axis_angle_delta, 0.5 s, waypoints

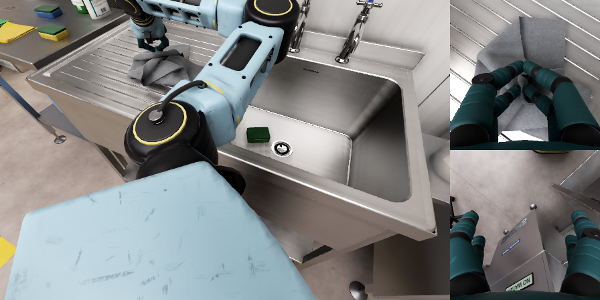R 418 -242 1033, 0 0 -100, 0 100 0, 112, tips 19 -66 131, 19 66 131, -19 66 131, -19 -66 131. L 96 761 990, 12 61 -78, 98 -19 0, 0, tips 19 3 132, 19 -7 132, -19 -12 132, -19 6 132. Camera 78 70 1300, 20 56 -80, 94 -34 0

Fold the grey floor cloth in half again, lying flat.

right position: 0.0 0.0 0.0; rotation: 0.96 0.05 -0.28 0.1; thumb: 0.0 0.0 0.0; index: 0.0 0.0 0.0; middle: 0.0 0.0 0.0; ring: 0.0 0.0 0.0
left position: -0.2 -0.8 -0.6; rotation: -0.97 0.19 -0.12 0.4; thumb: 0.0 -1.5 -0.8; index: 0.0 2.3 -1.3; middle: 0.0 2.3 -1.1; ring: 0.0 -2.2 -1.3
